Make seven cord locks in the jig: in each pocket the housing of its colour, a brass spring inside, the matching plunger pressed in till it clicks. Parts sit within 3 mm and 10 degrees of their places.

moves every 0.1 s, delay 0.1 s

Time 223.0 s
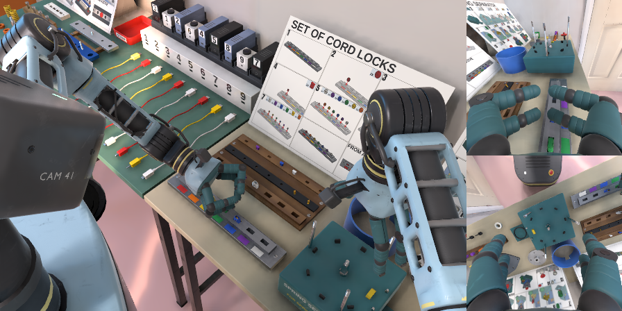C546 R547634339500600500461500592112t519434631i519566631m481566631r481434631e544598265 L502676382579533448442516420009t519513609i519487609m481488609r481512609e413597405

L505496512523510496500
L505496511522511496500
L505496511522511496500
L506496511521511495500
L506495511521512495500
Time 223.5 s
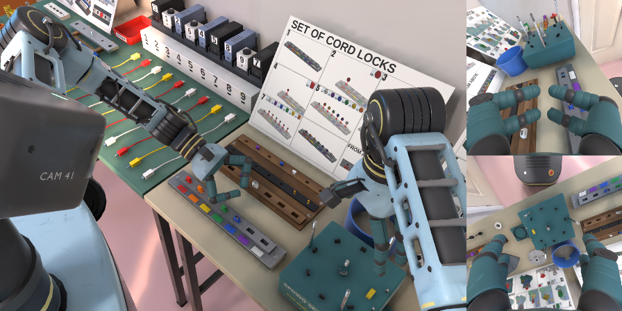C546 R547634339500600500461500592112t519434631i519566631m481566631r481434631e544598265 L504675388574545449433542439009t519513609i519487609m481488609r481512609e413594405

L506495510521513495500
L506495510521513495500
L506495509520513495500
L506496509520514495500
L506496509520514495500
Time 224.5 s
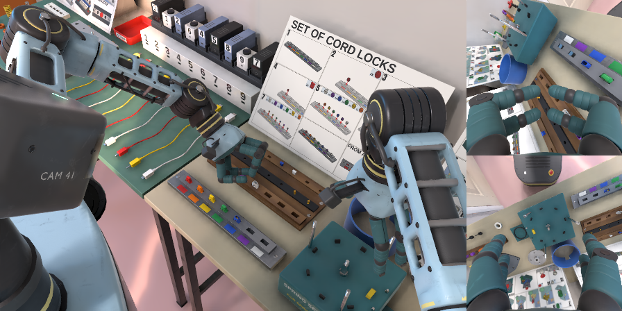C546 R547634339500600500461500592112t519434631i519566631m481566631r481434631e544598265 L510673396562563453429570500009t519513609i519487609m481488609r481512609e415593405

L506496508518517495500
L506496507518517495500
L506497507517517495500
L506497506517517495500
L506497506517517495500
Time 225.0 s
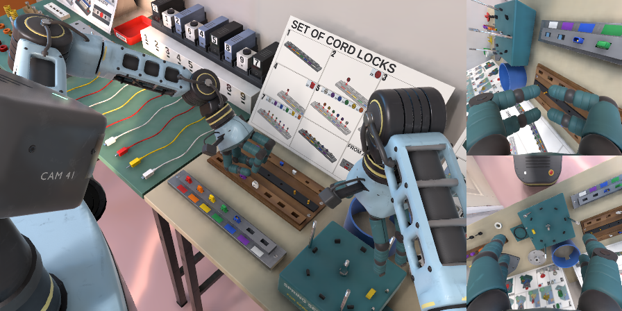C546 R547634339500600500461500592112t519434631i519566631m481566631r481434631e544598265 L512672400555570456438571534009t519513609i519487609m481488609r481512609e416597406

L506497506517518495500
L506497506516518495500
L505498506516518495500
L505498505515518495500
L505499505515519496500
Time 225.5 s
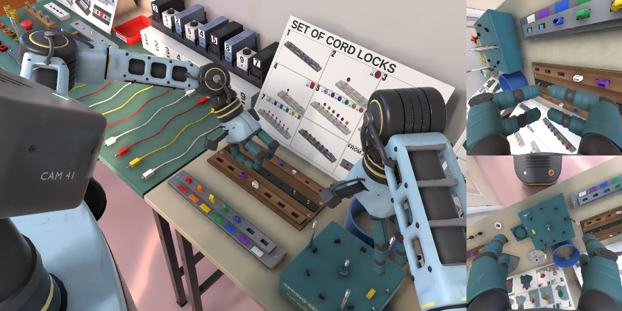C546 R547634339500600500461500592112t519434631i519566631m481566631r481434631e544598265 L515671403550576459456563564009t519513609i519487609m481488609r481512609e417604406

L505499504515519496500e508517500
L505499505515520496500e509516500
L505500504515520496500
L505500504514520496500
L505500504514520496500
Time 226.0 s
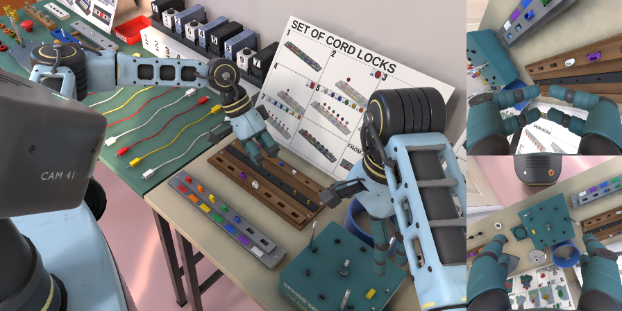C546 R547634339500600500461500592112t519434631i519566631m481566631r481434631e544598265 L517671405543582463480549585009t519513609i519487609m481488609r481512609e420610406

L504500504513520496500
L504501504513520496500
L504501504513521496500
L504501504513521496500
L503502503513521497500
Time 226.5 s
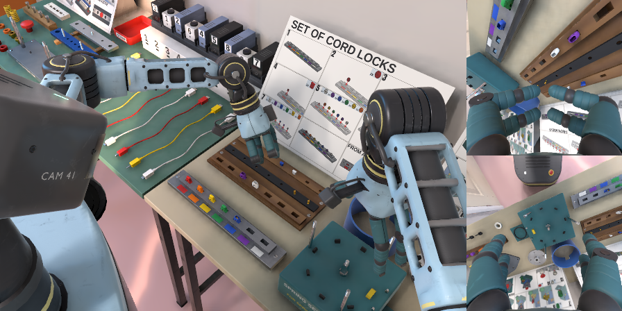C546 R547634339500600500461500592112t519434631i519566631m481566631r481434631e544598265 L518672408537586466509533594009t519513609i519487609m481488609r481512609e424616406

L503502503512521497500
L503502503512521497500
L503502504512522497500
L502502504511522497500
L502503504511522498500
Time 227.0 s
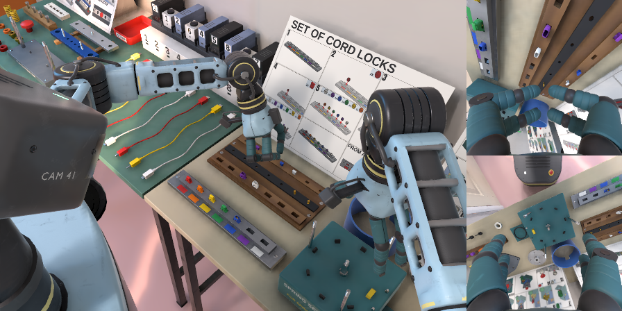C546 R547634339500600500461500592112t519434631i519566631m481566631r481434631e544598265 L520673410532590471539516591009t519513609i519487609m481488609r481512609e428619406

L502503504511522498500
L502503504511522498500
L502502504510520498500
L501503503508517498500
L500501502505512499500
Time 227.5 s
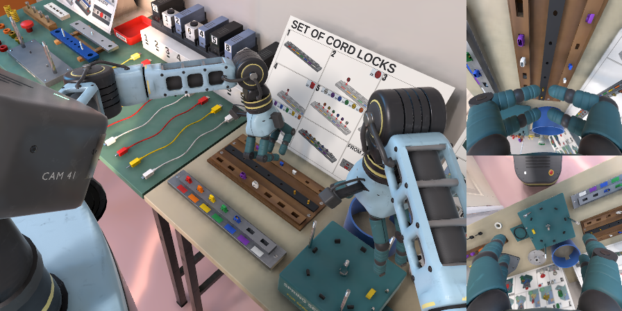C546 R547634339500600500461500592112t519434631i519566631m481566631r481434631e544598265 L521675412526593475565502576009t519513609i519487609m481488609r481512609e432621406

hold
hold
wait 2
Lm500499501r500501501
Lt500506507i500494508m500494508r500506508
Lt500521519i500478520m500478520r500522520
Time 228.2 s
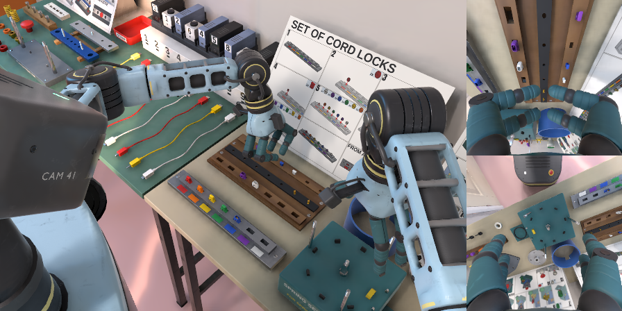C546 R547634339500600500461500592112t519434631i519566631m481566631r481434631e544598265 L521675413524594476571500571009t519513610i519487609m481488609r481512609e433622405

Lt500540522i500459522m500459522r500541522
Lt500546514i500457516m500456516r500544516
Li500464505m500464505r500536505
Lt500517498
Lt500505499
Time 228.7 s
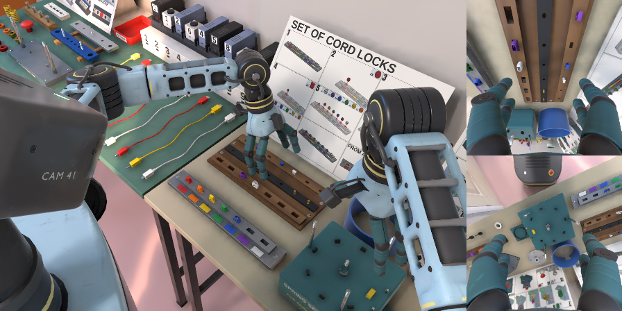C546 R547634339500600500461500592112t519434631i519566631m481566631r481434631e544598265 L521675413524594476571500571107t519563632i519440632m481440632r481560632e433622405

Lr500504499
Lt500494500i500505500m500505500r500495500
L501499500t500488500i500512500m500512500r500489500
L503500502t500489500r500489500
L507501505t500489499i500510499m500510499r500490499
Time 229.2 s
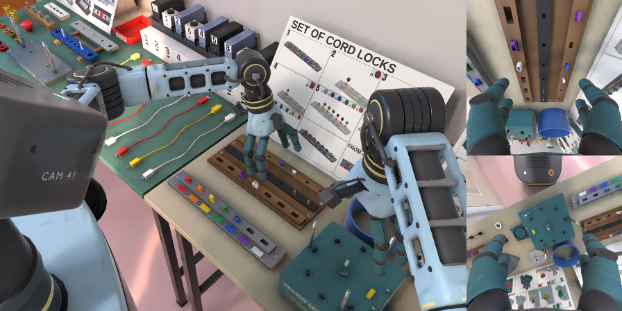C546 R547634339500600500461500592112t519434631i519566631m481566631r481434631e544598265 L521675413524594476571500571100t519557631i519442632m481442632r481558632e433622405

L510503508t500489499i500510499m500510499r500490499
L513505510t500488500i500511500m500511500r500489500
L515507511t500487500i500512500m500512500r500488500
L515510511t500487500i500512500m500512500r500488500
L514512510t500488500i500512500m500512500r500488500
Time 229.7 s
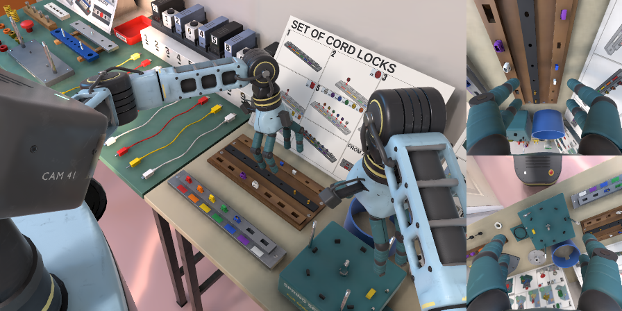C546 R547634339500600500461500592112t519434631i519566631m481566631r481434631e544598265 L526677417524594475571500571067t519540631i519457631m481457631r481543631e439624405

L511513508t500488500i500512500m500512500r500488500
L508514505t500488500i500512500m500512500r500488500
L504511503t500488500i500512500m500512500r500488500
L502508501t500489500i500512500m500512500r500488500
L500504500t500495500i500512500m500512500r500488500
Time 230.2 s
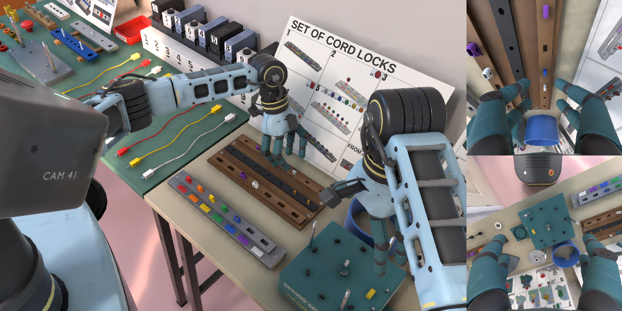C546 R547634339500600500461500592112t519434631i519566631m481566631r481434631e544598265 L530683420524594476571500571032t519521631i519473631m481474631r481526631e446627403

Lt500496500i500506500m500505500r500494500
Li500505500m500505500r500495500
Lt500495499i500506498m500506498r500494498
Lt500499500i500501500m500501500r500499500
Li500501500m500501500r500499500
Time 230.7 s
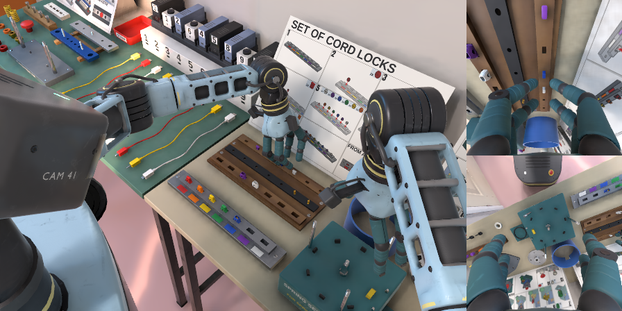C546 R547634339500600500461500592112t519434631i519566631m481566631r481434631e544598265 L530684420524594476571500571014t519515631i519484631m481485631r481516631e446627403

L499502498
L499508498t500501500
L499511499
L500512499
L500509499
hold
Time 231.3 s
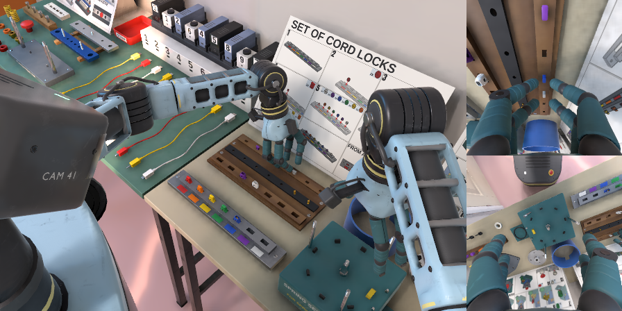C546 R547634339500600500461500592112t519434631i519566631m481566631r481434631e544598265 L530687420524594476571500571016t519516631i519484631m481484631r481516631e447628402

hold
hold
Lt500496500i500505500m500505500r500495500
hold
Lt500496500i500505500m500505500r500495500
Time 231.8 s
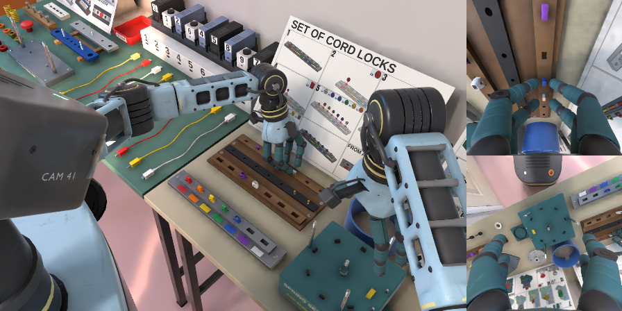C546 R547634339500600500461500592112t519434631i519566631m481566631r481434631e544598265 L530688420524594476571500571013t519514631i519485631m481486631r481514631e447629402

Lt500496500i500501500m500505500r500495500
Lt500496500i500499500m500505500r500495500
Lt500495500m500505500r500495500
Lt500495500m500505500r500495500
Lt500495500
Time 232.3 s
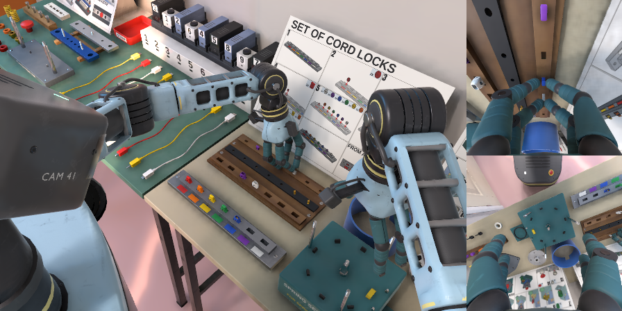C546 R547634339500600500461500592112t519434631i519566631m481566631r481434631e544598265 L530688421524594476571500571007t518509631i519486631m481493631r481507631e447629402

Lt500499499i500504498m500503498r500497498
Lt500496498i500509497m500508496r500492496
Lt500494497i500511496m500510495r500490495
L499497498t500494497
L499490498
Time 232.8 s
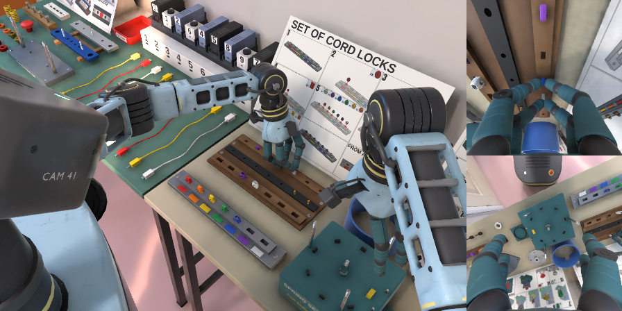C546 R547634339500600500461500592112t519434631i519566631m481566631r481434631e544598265 L530688421524594476571500571003t518508631i519489630m481494631r481506631e447629402

L498483496
L495476493
L490476485t500496498i500506497m500508496r500492496
L484478476t500497499i500506498m500507497r500493497
L476484464m500508496r500492496
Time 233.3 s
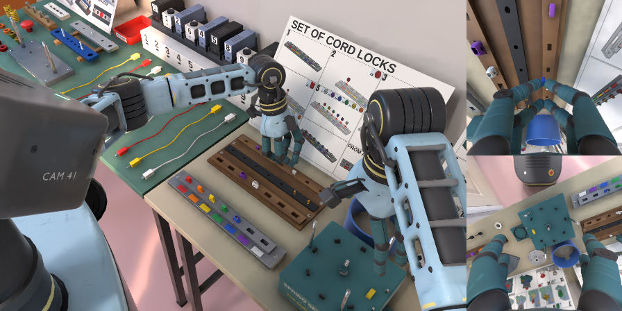C546 R547634339500600500461500592112t519434631i519566631m481566631r481434631e544598265 L528681418525594476571499571001t518507630i519490630m481494631r481506631e444627403

L468490453t500495498i500508497m500509496r500491496
L463495445r500490496
L460498440
L459499438
L459500438
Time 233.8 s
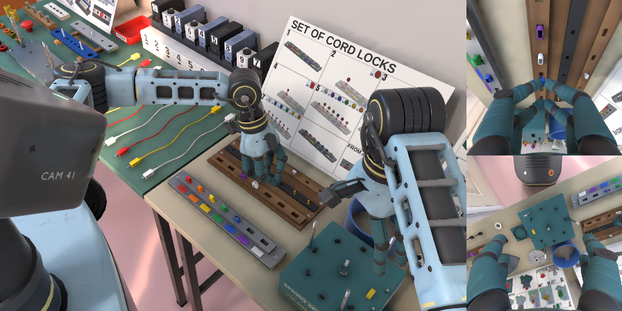C546 R547634339500600500461500592112t519434631i519566631m481566631r481434631e544598265 L514678396525594478570498571001t518507630i519490630m481494631r481506631e424616406

L462500443
L468500452
L477500465
L486500480
hold
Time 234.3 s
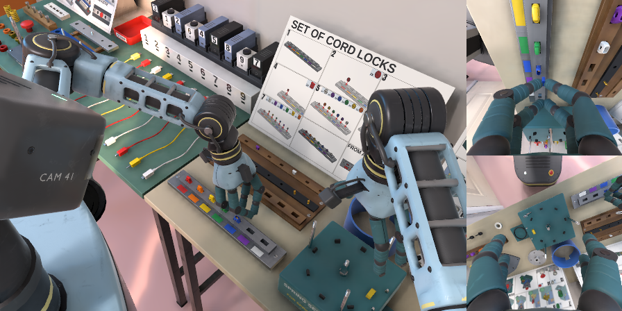C546 R547634339500600500461500592112t519434631i519566631m481566631r481434631e544598265 L503678379525594477570499571001t518507630i519490630m481494631r481506631e417604406

Lt500497499i500505498m500507497r500494497
L499500498t500498500i500503499m500505498r500496498
hold
hold
L500503499
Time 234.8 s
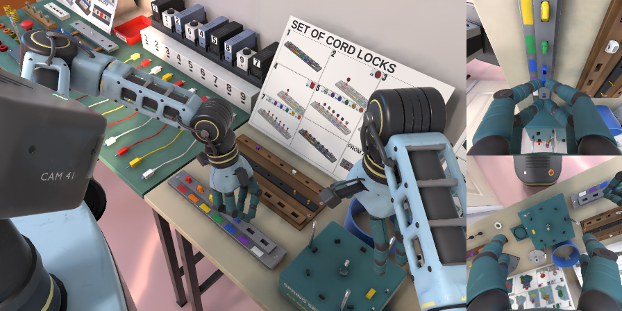C546 R547634339500600500461500592112t519434631i519566631m481566631r481434631e544598265 L502678378524594476571500571002t518508631i519490630m481494631r481507631e417604406

L501507500
L500509500
L500510499
L500508499
L500506498
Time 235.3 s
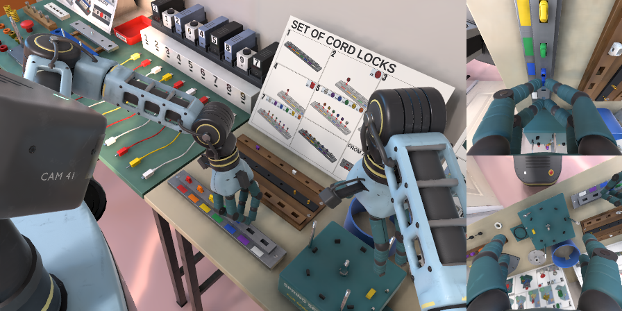C546 R547634339500600500461500592112t519434631i519566631m481566631r481434631e544598265 L502682378524594476571500571002t518508631i519490630m481494631r481507631e417606406

L499503499
hold
hold
hold
L500501499t500496498i500505498m500507497r500493497
L500502499i500506498r500492497
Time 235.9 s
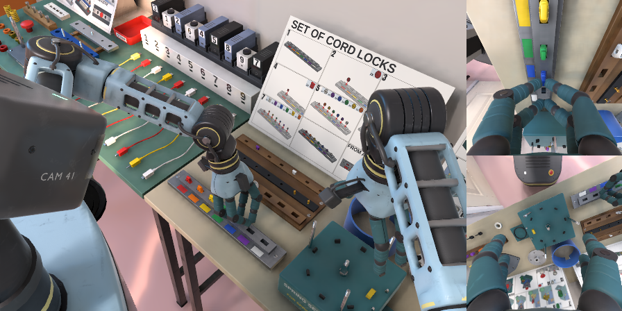C546 R547634339500600500461500592112t519434631i519566631m481566631r481434631e544598265 L502683378524594476571500571002t518508631i519490630m481494631r481507631e418607406

Lt500499499i500502499m500502499r500497499
L499501499t500502500i500499500m500499500r500501500
Lt500504500i500496500m500497500r500504500
Lt500505500i500495500m500495500r500506500
Lt500505500i500494500m500494500r500506500
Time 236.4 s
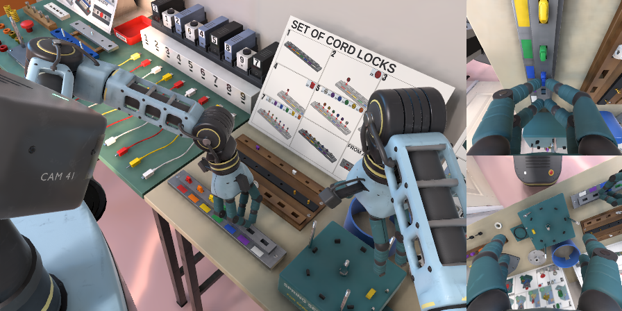C546 R547634339500600500461500592112t519434631i519566631m481566631r481434631e544598265 L502684378524594476571500571005t518509631i519488631m481492631r481508631e418608406

Li500498500r500505500
Li500501501
Lm500498500
L499494498
L499490498t500496500i500505500m500505500r500494500
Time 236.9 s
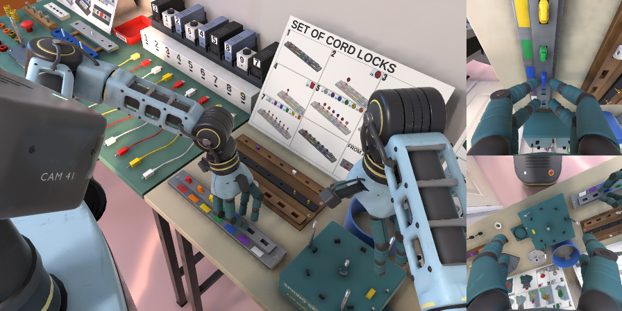C546 R547634339500600500461500592112t519434631i519566631m481566631r481434631e544598265 L502684378524594476571500571012t518514631i519485631m481486631r481514631e418608406

Li500506500
Lt500496500i500506500
Lt500495500i500506500m500506500r500494500
Li500506500m500505500r500495500
Lt500495500
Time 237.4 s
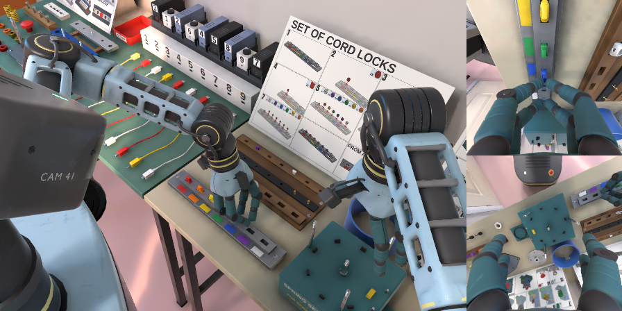C546 R547634339500600500461500592112t519434631i519566631m481566631r481434631e544598265 L502681378524594476571500571000t518508631i519493632m481493632r481507632e417606406

Lt500495498i500509496m500509496r500490496
Lt500494497i500510495m500511495r500489495
Li500510495m500511495r500489495
L499501499t500493498i500511495m500512495r500488495
L499504499t500492497i500512494m500513494r500487494
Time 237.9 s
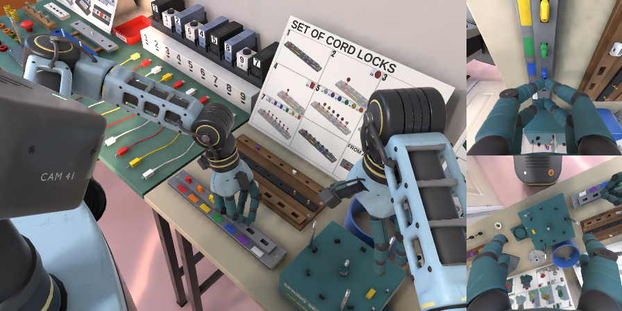C546 R547634339500600500461500592112t519434631i519566631m481566631r481434631e544598265 L502681378524594476571500571000t518506631i519495631m481494632r481506632e417606406

L499506499t500494498i500509496m500510496r500490496
L500507499i500510495m500511495r500489495
L500506499m500510495r500490495
hold
Li500509496m500511495r500489495
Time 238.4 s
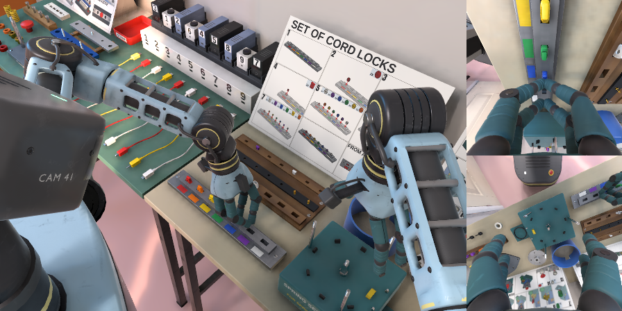C546 R547634339500600500461500592112t519434631i519566631m481566631r481434631e544598265 L502683378524594476571500571000t518505631i519496631m481494632r481506632e418607406

Lt500494497i500510495m500512494r500488494
Lt500493497i500512495m500514494r500487494
Lt500494497i500509496m500511495r500489495
Lm500510495r500490495
hold
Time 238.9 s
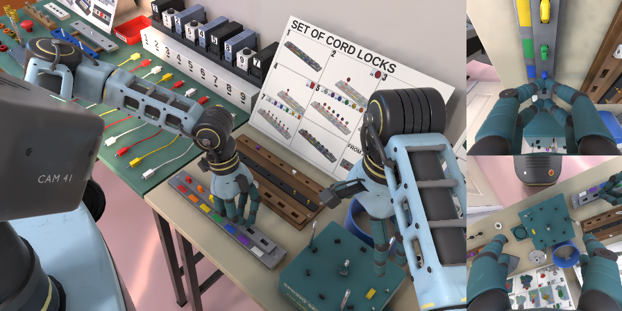C546 R547634339500600500461500592112t519434631i519566631m481566631r481434631e544598265 L502683378524594476571500571000t518507631i519495631m481494632r481506632e418608406

L500500499
hold
hold
hold
L499499499
hold
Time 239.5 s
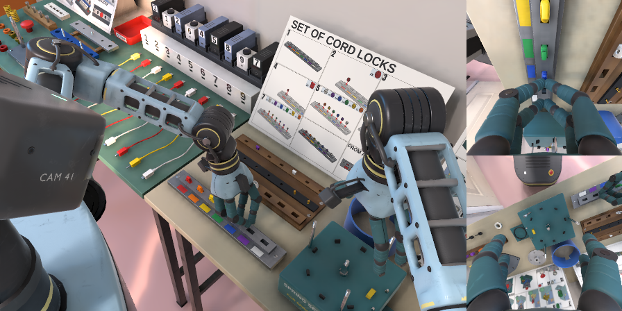C546 R547634339500600500461500592112t519434631i519566631m481566631r481434631e544598265 L502683378524594476571500571000t518507631i519495631m481494631r481506632e418608406

hold
L500500499
Lt500494498m500510496
Lt500498499i500504498m500505497r500495497
Lt500504500i500496500m500497499r500503499
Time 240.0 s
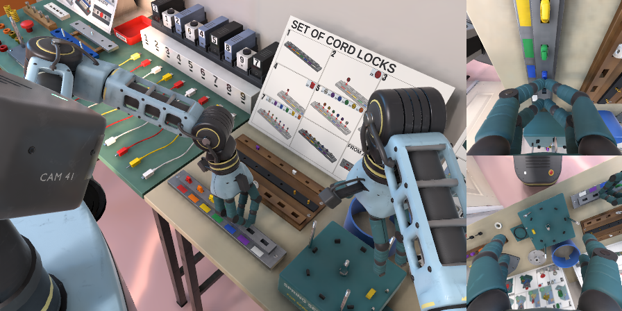C546 R547634339500600500461500592112t519434631i519566631m481566631r481434631e544598265 L502683378524594476571500571000t518507631i519495631m481494632r481506632e418607406

Lt500508500i500490500m500492499r500508499
Li500490501m500493500
Li500491500r500506500
Li500496500
Li500499500
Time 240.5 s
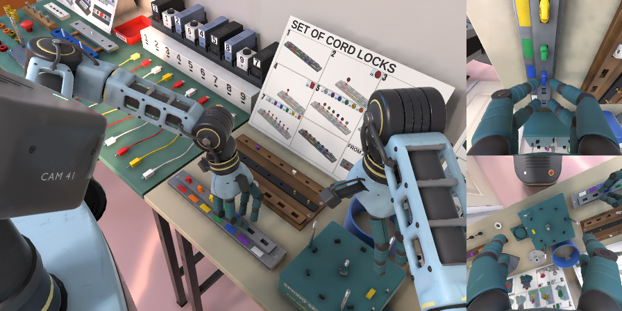C546 R547634339500600500461500592112t519434631i519566631m481566631r481434631e544598265 L502683378524594476571500571012t518514631i519486631m481487631r481513631e418607406

L499498499m500499500
L499495499
L499492499t500496500i500504500m500505500r500495500
L499493499i500505500
Lt500496500
Lt500496500i500505500m500505500r500495500
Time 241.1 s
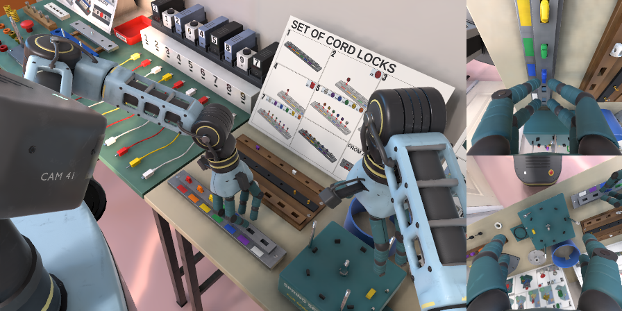C546 R547634339500600500461500592112t519434631i519566631m481566631r481434631e544598265 L502682378524594476571500571007t518511631i519488631m481489631r481511631e417606406

Lt500496500i500505500m500505500r500495500
Lt500496500i500505500
Lt500499500i500501500m500501500r500499500
L500502499t500491496i500514493m500516492r500485493
L500506499t500481489i500529481m500531480r500470480
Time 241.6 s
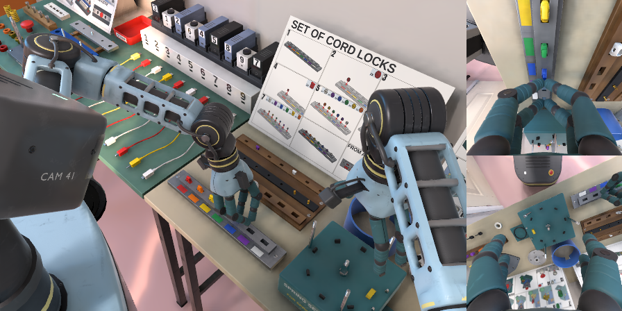C546 R547634339500600500461500592112t519434631i519566631m481566631r481434631e544598265 L502681378524594476571500571000t518507631i519493631m481493632r481507632e417606406

L499508499t501473482i500538468m500540466r500460467
L499507499t501477485i500534473m500536471r500464471
L499506499t500481488i500529479m500531477r500469477
Lt500479486i500533475m500534473r500466473
Lt500477484i500536471m500537469r500463470
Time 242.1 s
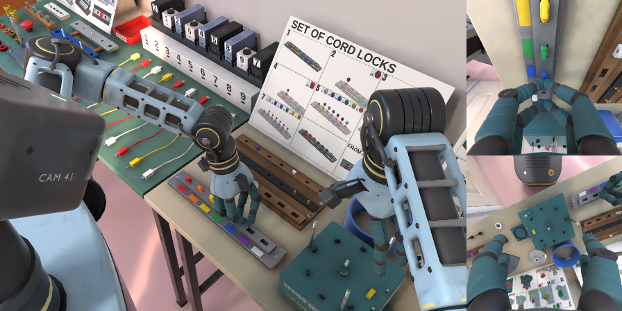C546 R547634339500600500461500592112t519434631i519566631m481566631r481434631e544598265 L502683378524594476571499571000t518504629i519495630m481496631r481505631e418607406

Lt501480488i500532477m500533475r500467476
Lt501483491i500527482m500528481r500472481
L499505499t501487494i500522487m500523486r500477486
Lt501491496i500516491m500517490r500483490
Lt500495498i500510495m500511494r500489494
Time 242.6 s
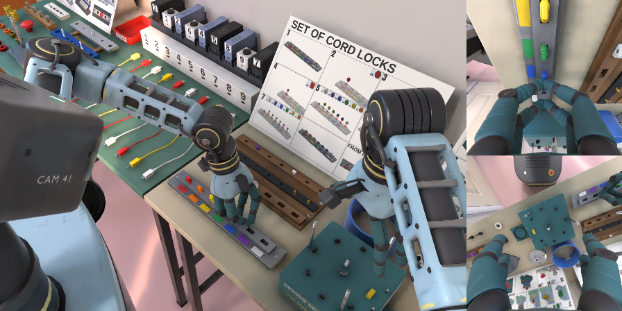C546 R547634339500600500461500592112t519434631i519566631m481566631r481434631e544598265 L502683378524594476571499571000t518505629i519495630m481495631r481505631e418608406

Lt500497499i500507497m500508496r500492496
L499499499t500499500i500505498m500506497r500494497
L499493499t501505501i500497500m500498499r500501499
L501489505t501510502i500491501m500491500r500508500
L502487514t500510501i500490501m500490500r500509500
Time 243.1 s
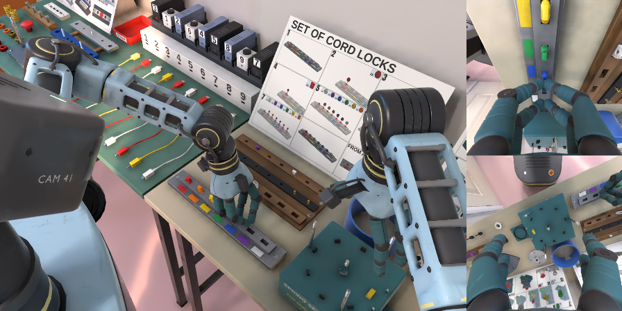C546 R547634339500600500461500592112t519434631i519566631m481566631r481434631e544598265 L502682378524594476571500571000t518507630i519493630m481493631r481507631e417606406

L503490529t500507501i500492501
L505494543
L507499555
L507503562
L507506559
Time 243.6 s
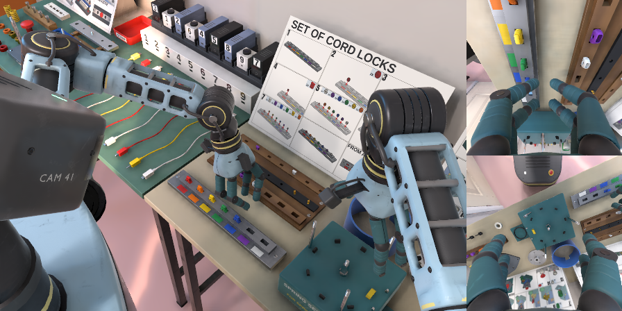C546 R547634339500600500461500592112t519434631i519566631m481566631r481434631e544598265 L504680391524594476571500571015t519516631i519485631m481484631r481515631e417605406

L505508550
L503508534
hold
hold
hold
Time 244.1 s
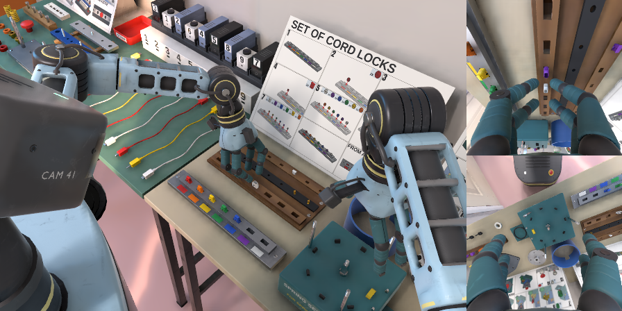C546 R547634339500600500461500592112t519434631i519566631m481566631r481434631e544598265 L506683410524594475571500571015t519516631i519484631m481484631r481516631e420611406

hold
L500504499
L500509499
L500511499
L499510499
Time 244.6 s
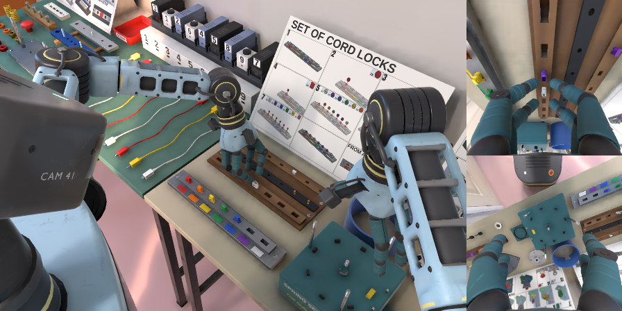C546 R547634339500600500461500592112t519434631i519566631m481566631r481434631e544598265 L506685410524594476571500571015t519516631i519484631m481484631r481516631e421612406

L499507499
L499503499
hold
Lt500495500i500505500m500505500r500496500
hold
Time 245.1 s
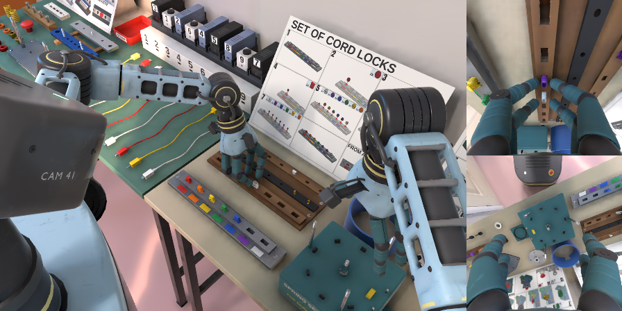C546 R547634339500600500461500592112t519434631i519566631m481566631r481434631e544598265 L506687410524594476571500571015t519516631i519484631m481484631r481516631e421614406

Lt500495500i500505500m500505500r500496500
Lt500495500i500505500m500505500r500495500
L500498499t500497500i500503500m500505500
L500493499t500500499i500501499m500505500r500496500
L500486498t500500499m500505500r500495500
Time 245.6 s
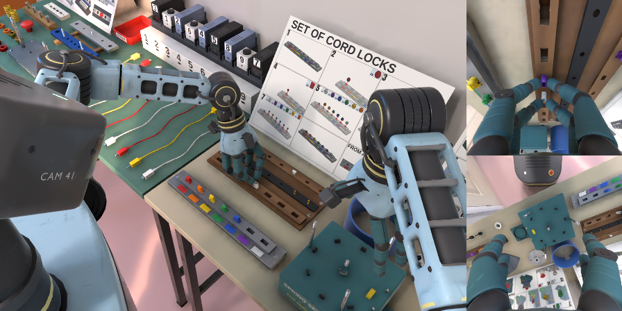C546 R547634339500600500461500592112t519434631i519566631m481566631r481434631e544598265 L506687410524594476571500571006t519511632i519488632m481492631r481509631e421614406

L500480496
L500478491t500496499i500505499m500503499r500498499
L500481482t500493498i500510497m500507496r500493496
L501486472t500492497i500511496m500509495r500492495
L502491461i500512495m500509495
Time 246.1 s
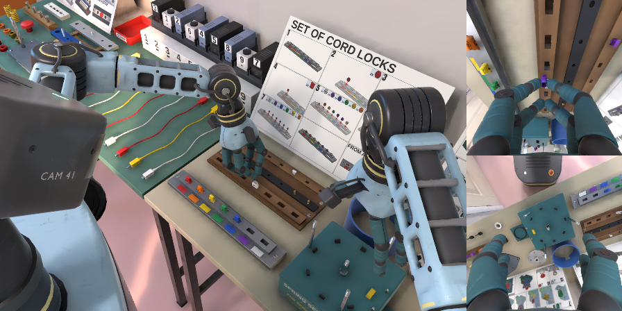C546 R547634339500600500461500592112t519434631i519566631m481566631r481434631e544598265 L506680407524594476571499571004t519510631i519489631m481495631r481507631e420610406

L503496452r500492496
L503498446
L503499443
L503499443
L503499445
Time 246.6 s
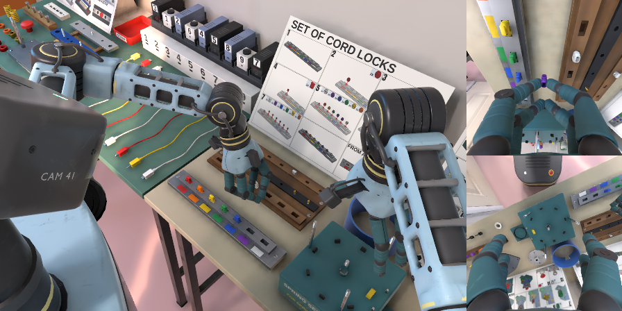C546 R547634339500600500461500592112t519434631i519566631m481566631r481434631e544598265 L508678388524594477571500571004t519510631i519490631m481495630r481507630e420610406

L503499452
L502500462
L501500476
hold
hold
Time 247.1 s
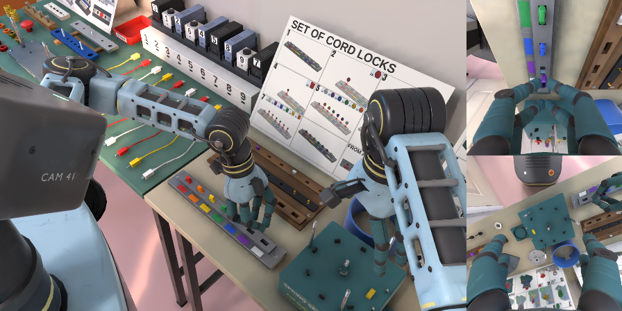C546 R547634339500600500461500592112t519434631i519566631m481566631r481434631e544598265 L509678372524594476571500571004t519510631i519490631m481495630r481507630e423616405

hold
hold
L500504499
L500510499
L499513499
L499513499
